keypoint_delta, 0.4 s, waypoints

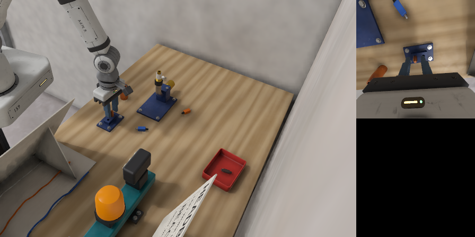R -175 804 833, 0 100 0, -53 0 -85, 27. Base. Camera 852, 6 70 71, 100 -8 0

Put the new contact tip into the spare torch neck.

R499506501487500476516500522 B500500500
